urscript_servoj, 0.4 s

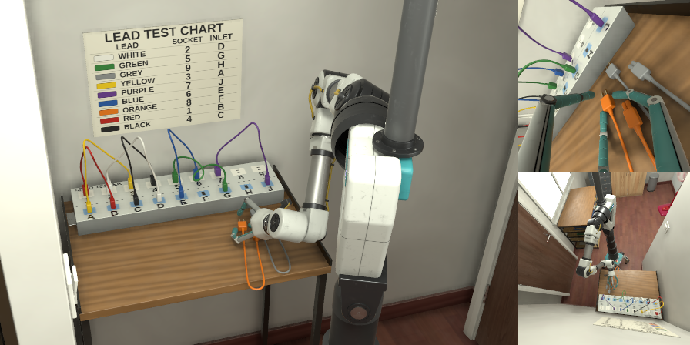R joints 29 71 -110 114 -17 -91 -25, 309 -525 840, 47 -68 -56, -32 46 -83, 40, tips 0 -27 199, 23 13 199, -24 13 199. Torso joints 518. Base. Camera 100 1110 2116, 8 -83 -56, -99 -12 3
servoj([0.5101, 1.2384, -1.9222, 1.9866, -0.2958, -1.5812, -0.4429])
rq_move(196)
set_thumb([0.000, -0.027, 0.199])
set_index([0.023, 0.013, 0.199])
set_middle([-0.024, 0.013, 0.199])
set_torso([0.518])
set_base([0.000, 0.000, 0.0000])

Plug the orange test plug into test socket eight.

servoj([0.5403, 1.2355, -1.9548, 1.9760, -0.2877, -1.5725, -0.4326])
rq_move(219)
set_thumb([0.000, -0.021, 0.198])
set_index([0.017, 0.010, 0.199])
set_middle([-0.019, 0.011, 0.198])
set_torso([0.519])
set_base([0.000, 0.000, -0.0001])
